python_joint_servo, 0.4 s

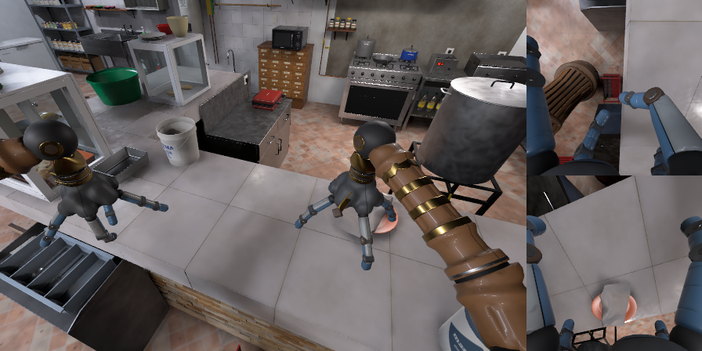R joints 107 95 -74 100 97 -104 14, 385 -760 222, 0 0 -100, 95 -33 0, 195, tips 0 -137 159, 136 0 162, 0 138 161, -136 0 163. L joints 7 101 -80 86 -80 100 81, 628 -146 240, 0 0 -100, 100 0 0, 32, tips 0 26 179, 146 0 157, 0 -26 179, -144 0 159. Torso joints 435. Camera 88 -375 771, 70 -30 -65, -40 -92 -1
right.servo_j([1.868, 1.651, -1.299, 1.749, 1.700, -1.823, 0.239])
right.gripper.move(0.195)
right.move_thumb(0.000, -0.137, 0.159)
right.move_index(0.136, 0.000, 0.162)
right.move_middle(0.000, 0.138, 0.161)
right.move_ring(-0.136, 0.000, 0.163)
left.servo_j([0.118, 1.763, -1.403, 1.499, -1.389, 1.747, 1.415])
left.gripper.move(0.032)
left.move_thumb(0.000, 0.026, 0.179)
left.move_index(0.146, 0.000, 0.157)
left.move_middle(0.000, -0.026, 0.179)
left.move_ring(-0.144, 0.000, 0.159)
torso.move(0.435)

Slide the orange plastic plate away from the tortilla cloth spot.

finish()
